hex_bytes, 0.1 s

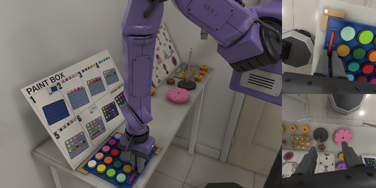R 291 246 970, 0 100 0, -23 0 -97, 60. L -12 534 460, 0 100 0, -88 1 47, 11. Base. Camera 1335, 0 50 87, 100 0 0

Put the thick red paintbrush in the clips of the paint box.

8008008008008008005D57FE7FB7F1800800800C21800800800
